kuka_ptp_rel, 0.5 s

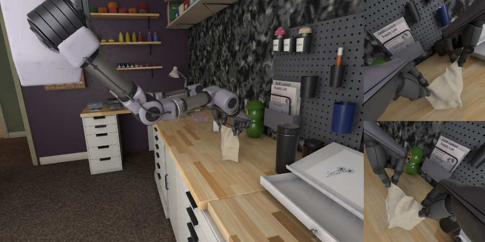R joints 36 -16 62 3 -56 -8, 690 -64 173, 8 21 -97, 96 24 13, 0, tips 14 40 126, 21 51 126, 5 49 126, -12 41 59, -27 39 53. L joints 36 -17 61 1 -55 -7, 690 53 174, 9 -20 -98, -96 24 -14, 0, tips 15 -39 126, 21 -51 126, 5 -48 126, -12 -41 59, -27 -39 53. Torso joints 592. Base. Camera 76 -855 495, 38 89 -26, 91 -40 -4

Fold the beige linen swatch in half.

R: PTP_REL {A1 0.78, A2 0.27, A3 -3.24, A4 -0.57, A5 3.71, A6 0.55}
L: PTP_REL {A1 0.86, A2 0.33, A3 -3.32, A4 -0.40, A5 3.44, A6 0.60}
